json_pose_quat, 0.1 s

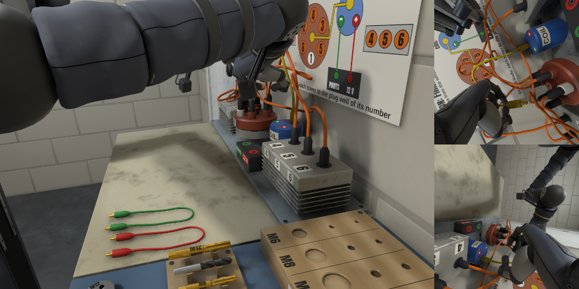R 590 -176 202, 63 45 -63, -58 82 0, 12, tips 17 28 106, 17 66 108, 6 44 74, -10 40 66, -21 39 60. L 615 20 232, 57 75 -34, -79 61 0, 0, tips 16 -39 105, 19 -54 107, 6 -45 63, -10 -43 56, -22 -42 51. Base. Camera 372 -721 321, 18 91 -37, 98 -21 -6
{"right": {"position": [0.590, -0.176, 0.202], "rotation": [0.408, -0.272, 0.862, 0.131], "gripper": 0.012, "thumb": [0.017, 0.028, 0.106], "index": [0.017, 0.066, 0.108], "middle": [0.006, 0.044, 0.074], "ring": [-0.010, 0.040, 0.066], "little": [-0.021, 0.039, 0.060]}, "left": {"position": [0.615, 0.020, 0.232], "rotation": [0.516, -0.359, 0.734, 0.256], "gripper": 0.000, "thumb": [0.016, -0.039, 0.105], "index": [0.019, -0.054, 0.107], "middle": [0.006, -0.045, 0.063], "ring": [-0.010, -0.043, 0.056], "little": [-0.022, -0.042, 0.051]}, "base": [0.000, 0.000, 0.000]}

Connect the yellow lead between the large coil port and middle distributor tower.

{"right": {"position": [0.594, -0.188, 0.207], "rotation": [0.387, -0.360, 0.832, 0.169], "gripper": 0.013, "thumb": [0.017, 0.027, 0.106], "index": [0.017, 0.067, 0.108], "middle": [0.007, 0.044, 0.074], "ring": [-0.010, 0.041, 0.066]}, "left": {"position": [0.618, 0.019, 0.232], "rotation": [0.514, -0.392, 0.709, 0.282], "thumb": [0.020, -0.059, 0.091], "index": [0.024, -0.033, 0.092], "middle": [0.006, -0.045, 0.062], "ring": [-0.010, -0.044, 0.055]}}
